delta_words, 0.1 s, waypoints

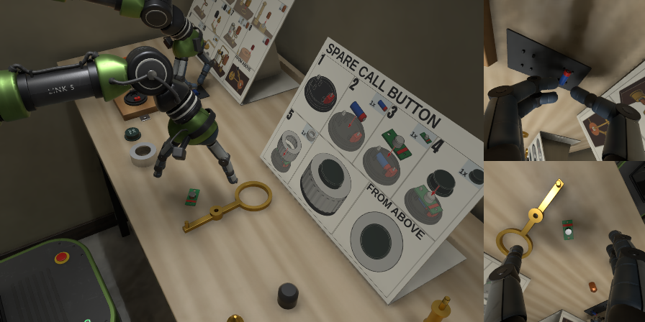R -90 610 620, -3 100 1, -99 -3 16, 126, tips 0 -75 146, 12 74 147, -12 74 147. L -119 656 994, 13 97 -21, 68 7 73, 16, tips 0 17 130, 12 -16 131, -12 -16 131. Base. Camera 683, 0 68 73, 100 0 0

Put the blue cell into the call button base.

R right 0 tipaway 0t500500500i500500500m500500500 L right 0 tipaway 0 open 1t500500500i500500500m500500500 B500500500
